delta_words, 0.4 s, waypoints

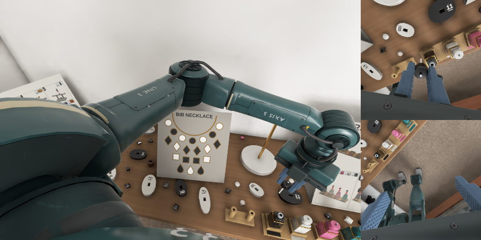R 410 210 10, 0 100 0, 74 0 -67, 110. L 290 443 234, -1 100 1, 64 1 -77, 21. Base. Head 42 42. Camera 623, 0 67 74, 100 0 0

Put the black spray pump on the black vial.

R right 0 L right 4 down 12 near 46 ccw 8 close 21 B500500500 E500500
